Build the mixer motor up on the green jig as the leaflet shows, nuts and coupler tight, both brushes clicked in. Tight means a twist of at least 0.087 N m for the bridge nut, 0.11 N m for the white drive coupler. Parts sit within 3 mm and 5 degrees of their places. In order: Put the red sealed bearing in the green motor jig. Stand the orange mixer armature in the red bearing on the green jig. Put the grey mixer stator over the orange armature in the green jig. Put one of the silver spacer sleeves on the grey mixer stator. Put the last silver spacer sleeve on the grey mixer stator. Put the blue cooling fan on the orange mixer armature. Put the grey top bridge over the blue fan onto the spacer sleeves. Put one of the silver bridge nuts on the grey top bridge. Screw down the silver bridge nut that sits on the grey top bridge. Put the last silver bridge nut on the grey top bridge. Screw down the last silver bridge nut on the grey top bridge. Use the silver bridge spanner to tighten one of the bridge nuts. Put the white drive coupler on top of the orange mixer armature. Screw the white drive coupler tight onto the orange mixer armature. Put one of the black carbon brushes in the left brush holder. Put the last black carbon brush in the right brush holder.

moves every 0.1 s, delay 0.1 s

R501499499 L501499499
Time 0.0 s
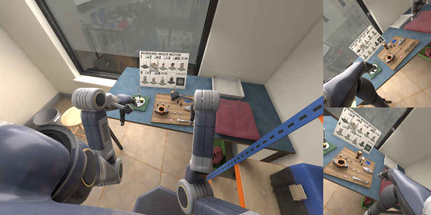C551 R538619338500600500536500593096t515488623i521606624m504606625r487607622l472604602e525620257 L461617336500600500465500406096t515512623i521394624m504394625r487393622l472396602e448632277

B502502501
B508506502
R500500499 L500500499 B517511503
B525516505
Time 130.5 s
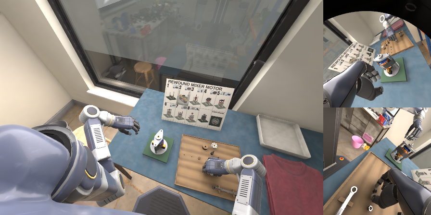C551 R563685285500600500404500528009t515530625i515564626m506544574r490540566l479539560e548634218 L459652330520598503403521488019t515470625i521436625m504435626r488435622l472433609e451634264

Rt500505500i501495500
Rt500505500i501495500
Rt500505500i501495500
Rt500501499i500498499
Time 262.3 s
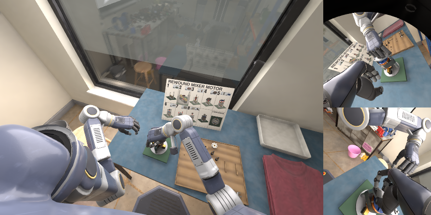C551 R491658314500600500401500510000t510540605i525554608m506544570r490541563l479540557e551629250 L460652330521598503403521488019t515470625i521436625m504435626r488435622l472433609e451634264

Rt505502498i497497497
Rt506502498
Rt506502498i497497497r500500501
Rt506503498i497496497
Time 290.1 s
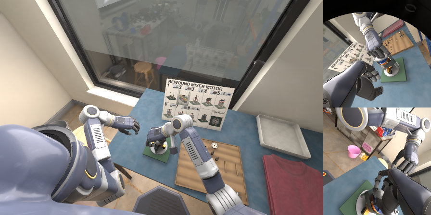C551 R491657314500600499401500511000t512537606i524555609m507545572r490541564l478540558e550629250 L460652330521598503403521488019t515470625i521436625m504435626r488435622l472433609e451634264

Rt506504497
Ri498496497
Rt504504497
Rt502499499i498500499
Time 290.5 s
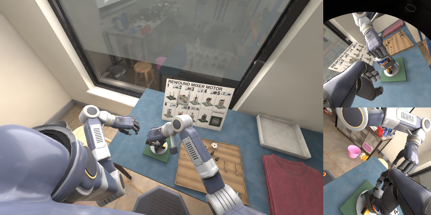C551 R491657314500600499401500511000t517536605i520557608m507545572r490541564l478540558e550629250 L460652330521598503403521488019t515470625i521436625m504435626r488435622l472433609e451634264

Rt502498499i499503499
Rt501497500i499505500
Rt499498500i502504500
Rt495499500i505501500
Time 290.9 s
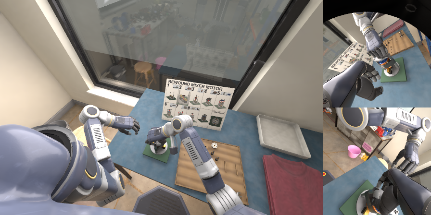C551 R491657314500600499401500511003t519534605i518560608m507545572r490541564l478540558e550629250 L460652330521598503403521488019t515470625i521436625m504435626r488435622l472433609e451634264

Rt491501500i508498500
Rt490502500i508496500
Ri505496500
Rt499504500i500495499
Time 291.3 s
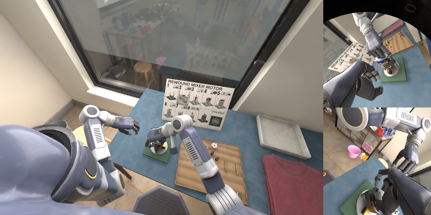C551 R491657314500600499401500511002t509535605i527559608m507545572r490541564l478540558e550629250 L460652330521598503403521488019t515470625i521436625m504435626r488435622l472433609e451634264

Rt504506499i496493498
Rt505507499i495493498
Rt505504499i497496499
hold
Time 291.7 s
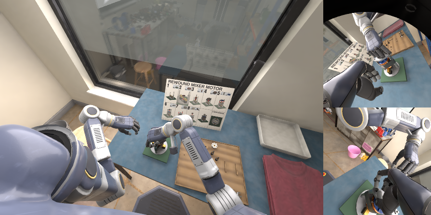C551 R491657314500600499401500511000t510538605i525554608m507545572r490541564l478540558e550629250 L459652330521598503403521488019t515470625i521436625m504435626r488435622l472433609e451634264

Rt505504498i497496498
Rt506504497i497496497
Ri497496497
Rt506504497i497496497
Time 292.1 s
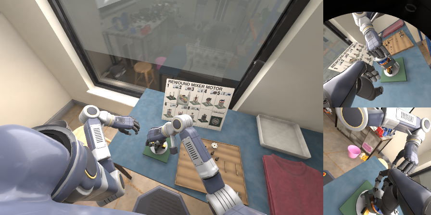C551 R491657314500600499401500511000t513537606i523556608m507545572r490541564l478540558e550629250 L460652330521598503403521488019t515470625i521436625m504435626r488435622l472433609e451634264

Ri497496497
Rt505504498
hold
Rt502499499i499502499
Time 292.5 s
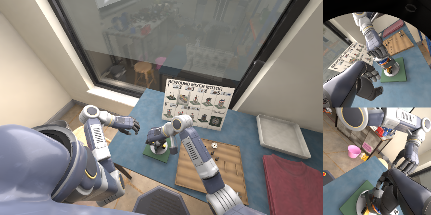C551 R491657314500600499401500511000t517536606i519557608m507545572r490541564l478540558e550629250 L460652330521598503403521488019t515470625i521436625m504435626r488435622l472433609e451634264

Rt501498499i499504500
Rt500497499i500505500
Rt496498500i503503500
Rt492500500i507500500
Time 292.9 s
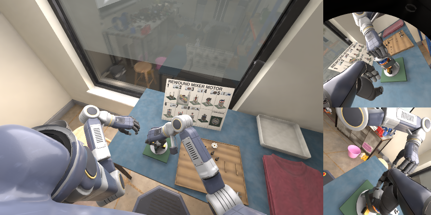C551 R491657314500600499401500511004t519534604i518561608m507545572r490541564l478540558e550629250 L460652330521598503403521488019t515470625i521436625m504435626r488435622l472433609e451634264

Rt490502500i509497500
Ri506496500
Rt497503500i502495499
Rt502505500i497493499
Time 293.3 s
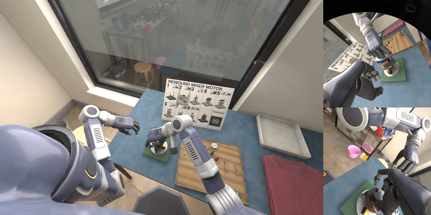C551 R491657314500600499401500511001t509535605i527558608m507545572r490541564l478540558e550629250 L460652330521598503403521488019t515470625i521436625m504435626r488435622l472433609e451634264

Rt505507499i496493498
Rt505505499
Ri497496498
Rt505504498i497496498
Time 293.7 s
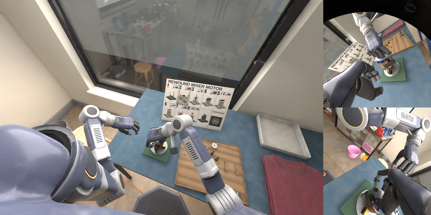C551 R491657314500600499401500511000t510538606i525554608m507545572r490541564l478540558e550629250 L459652330521598503403521488019t515470625i521436625m504435626r488435622l472433609e451634264

Rt505504498
Rt506504497i497496497
Rt506504497i497496497
Ri496496497
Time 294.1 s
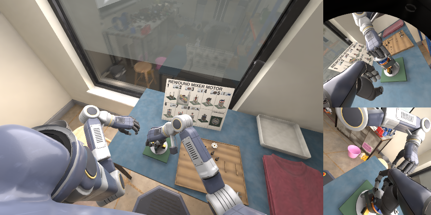C551 R491657314500600499401500511000t514537606i523556608m507545572r490541564l478540558e550629250 L460652330521598503403521488019t515470625i521436625m504435626r488435622l472433609e451634264

Rt505504497
hold
Rt502499500i499501500
Rt501498499i499504499
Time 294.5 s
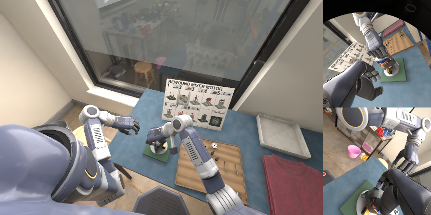C551 R491657314500600499401500511000t518536606i519557608m507545572r490541564l478540558e551629250 L460652330521598503403521488019t515470625i521436625m504435626r488435622l472433609e451634264

Rt501497499i500505499
Rt498498500i502504500
Rt494499500i506501500
Rt490501500i508497500
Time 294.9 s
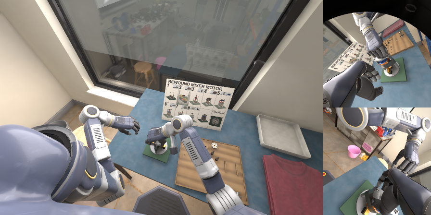C551 R491657314500600499401500511004t518533605i520561608m507545572r490541564l478540558e550629250 L460652330521598503403521488019t515470625i521436625m504435626r488435622l472433609e451634264

Rt491502500i508496500
Rt495503500i504495500
Rt501505499i499494499
Rt505507499i496493498
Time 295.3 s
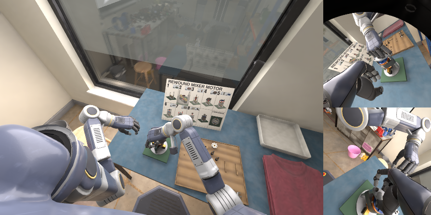C551 R491657314500600499401500511000t508536605i528557608m507545572r490541564l478540558e550629250 L460652330521598503403521488019t515470625i521436625m504435626r488435622l472433609e451634264

Rt506505499i496494498
hold
Ri497496498
Rt505504498i496497498
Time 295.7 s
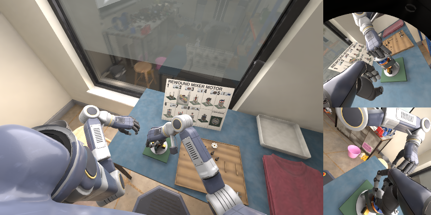C551 R491657314500600499401500511000t511538605i526554608m507545572r490541564l478540558e550629250 L459652330521598503403521488019t515470625i521436625m504435626r488435622l472433609e451634264

Rt505504498
Rt506504498i496497498
Ri497496497
Rt505504497i497496497
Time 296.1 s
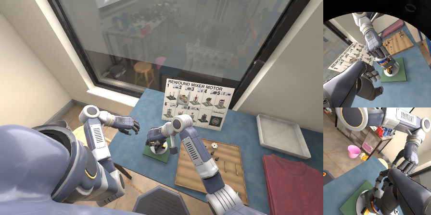C551 R491657314500600499401500511000t515537606i522556608m507545572r490541564l478540558e550629250 L460652330521598503403521488019t515470625i521436625m504435626r488435622l472433609e451634264

hold
Rt503499499i499500499
Rt502499499i499502500
Rt501498499i499505500
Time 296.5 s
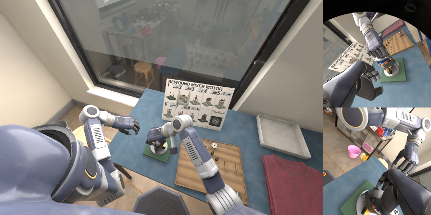C551 R491657314500600499401500511000t518536605i519557608m507545572r490541564l478540558e551629250 L460652330521598503403521488019t515470625i521436625m504435626r488435622l472433609e451634264

Ri500504500
Rt495498500i504502500
Rt492500500i508499500
Rt490501500i509497500
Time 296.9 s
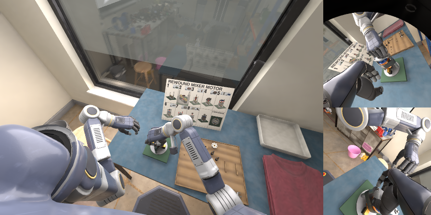C551 R491657314500600499401500511004t516534605i521561608m507545572r490541564l478540558e550629250 L459652330521598503403521488019t515470625i521436625m504435626r488435622l472433609e451634264

Rt493502500i506496500
Rt498504500i501495499
Rt503506499i497493498
Rt505507499i495493498
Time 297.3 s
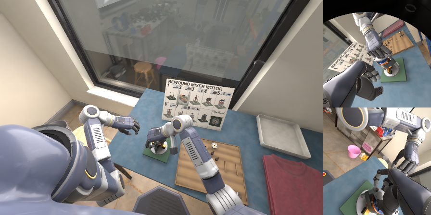C551 R491657314500600499401500511000t508537605i527556607m507545572r490541564l478540558e550629250 L459652330521598503403521488019t515470625i521436625m504435626r488435622l472433609e451634264

hold
Rt505504499
Ri497496498
Rt506503498
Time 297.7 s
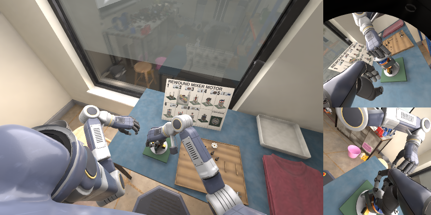C551 R491657314500600499401500511000t511538606i525555608m507545572r490541564l478540558e550629250 L459652330521598503403521488019t515470625i521436625m504435626r488435622l472433609e451634264

Rt506504497i497496497
Rt506504497i497496497
Rt505504497i497496497
Rt505504497
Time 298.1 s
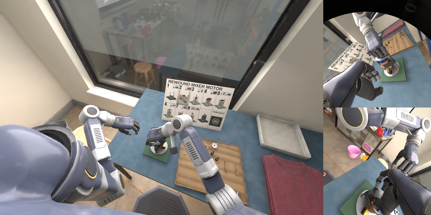C551 R491657314500600499401500511000t515536606i521556608m507545572r490541564l478540558e551629250 L460652330521598503403521488019t515470625i521436625m504435626r488435622l472433609e451634264

hold
Rt502499499i499501499
Rt501498499i499504500
Rt500497499i499505500
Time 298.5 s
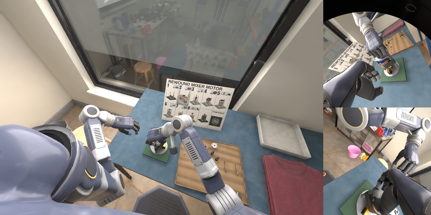C551 R491657314500600499401500511000t519536605i519557608m507545572r490541564l478540558e551629250 L460652330521598503403521488019t515470625i521436625m504435626r488435622l472433609e451634264

Rt497498500i502504500
Rt493500500i506500500
Rt490501501i509497500
Rt491502500i507496500
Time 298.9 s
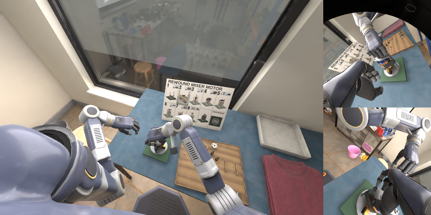C551 R491657314500600499401500511004t514534605i523561608m507545572r490541564l478540558e550629250 L459652330521598503403521488019t515470625i521436625m504435626r488435622l472433609e451634264

Rt496503500i503495499
Rt501505499i498494499
Rt505507499i496493498
Rt505505499
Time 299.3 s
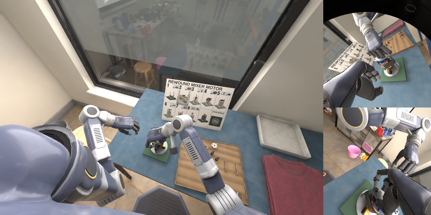C551 R491657314500600499401500511000t509538605i526554607m507545572r490541564l478540558e550629250 L459652330521598503403521488019t515470625i521436625m504435626r488435622l472433609e451634264

Rt505504499i497496499
hold
Rt505503498i496497498
Rt505504497
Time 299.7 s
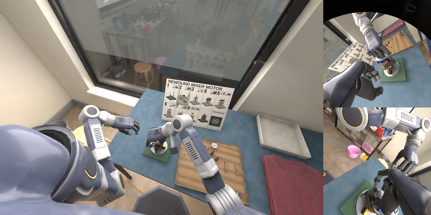C551 R491657314500600499401500511000t511537606i525555609m507545572r490541564l478540558e550629250 L459652330521598503403521488019t515470625i521436625m504435626r488435622l472433609e451634264

Rt506504497i496496497
Rt506504497i497496497
hold
Rt504505497
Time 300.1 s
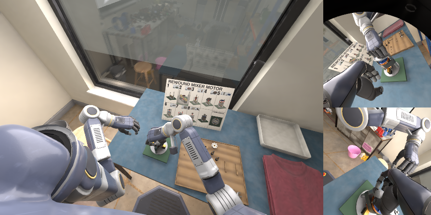C551 R491657314500600499401500511000t516536606i520556608m507545572r490541564l478540558e551629250 L460652330521598503403521488019t515470625i521436625m504435626r488435622l472433609e451634264

Rt502499499i499500499
Ri499503499
Rt501497499i499505499
Rt499498500i501504500
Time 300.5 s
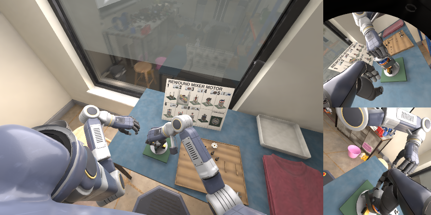C551 R491657314500600499401500511001t519535605i519558607m507545572r490541564l478540558e550629250 L460652330521598503403521488019t515470625i521436625m504435626r488435622l472433609e451634264

Rt495499500i505502500
Rt491501500i508498500
Rt490502500i508496500
Ri505495500
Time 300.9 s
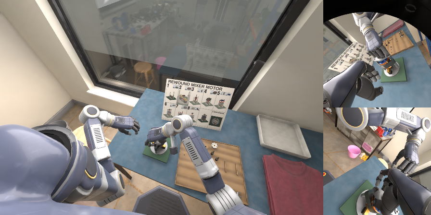C551 R491657314500600499401500511003t512535604i525560608m507545572r490541564l478540558e550629250 L459652330521598503403521488019t515470625i521436625m504435626r488435622l472433609e451634264

Rt499504500i500495499
Rt504506499i496493498
Rt505507499i495493498
Rt505504499i497496499
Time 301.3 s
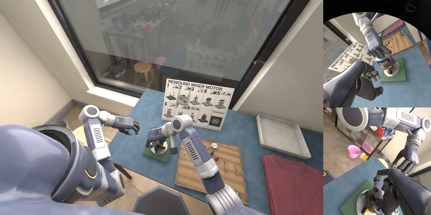C551 R491657314500600499401500511000t509538605i526554607m507545572r490541564l478540558e550629250 L459652330521598503403521488019t515470625i521436625m504435626r488435622l472433609e451634264

hold
Rt506504498i497496498
Rt506504498
Rt506504497i496497497
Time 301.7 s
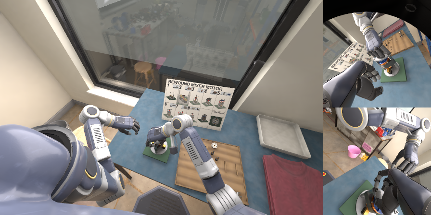C551 R491657314500600499401500511000t512537606i524555608m507545572r490541564l478540558e550629250 L460652330521598503403521488019t515470625i521436625m504435626r488435622l472433609e451634264

Rt505504497
R501501498t505504497i497496497
hold
Rt504505497
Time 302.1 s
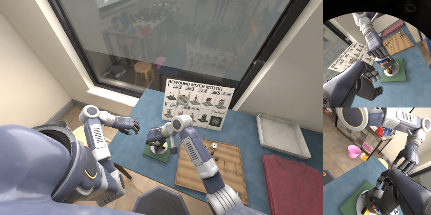C551 R491657314500600499401500511000t517536606i520556608m507545572r490541564l478540558e551629250 L460652330521598503403521488019t515470625i521436625m504435626r488435622l472433609e451634264

Rt502499499i499502500
Rt502498499i499505500
Rt500497499
Rt496498500i503503500
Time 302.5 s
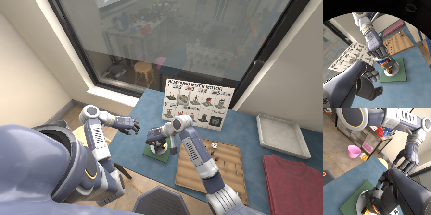C551 R491658314500600499401500511002t519535605i519559608m507545572r490541564l478540558e550629250 L460652330521598503403521488019t515470625i521436625m504435626r488435622l472433609e451634264

Rt492500500i507499500
Rt490502501i509497500
Ri506496500
Rt497503500i502495499
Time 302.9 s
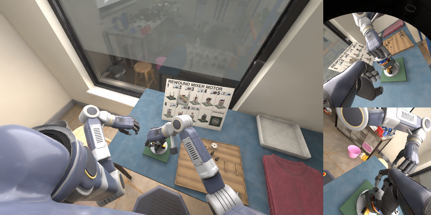C551 R491658314500600499401500511002t510535605i526559608m507545572r490541564l478540558e550629250 L459652330521598503403521488019t515470625i521436625m504435626r488435622l472433609e451634264

Rt502506499i497494499
Rt505507498i496493498
Rt505505499
Ri497496498
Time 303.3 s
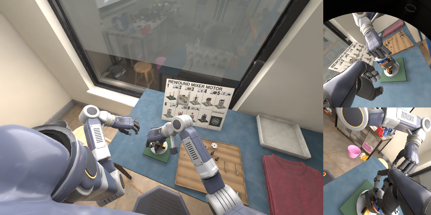C551 R491657314500600499401500511000t510538605i525554608m507545572r490541564l478540558e550629250 L459652330521598503403521488019t515470625i521436625m504435626r488435622l472433609e451634264

Rt505503498
Rt505503498
Rt506504497i497496497
Rt506504497i497496497
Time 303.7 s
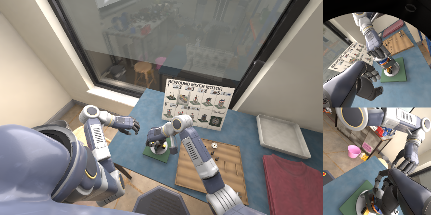C551 R491657314500600499401500511000t512537606i524555608m507545572r490541564l478540558e550629250 L460652330521598503403521488019t515470625i521436625m504435626r488435622l472433609e451634264

Rt506504497i496496497
hold
Rt504505498
Rt501499500i499501500
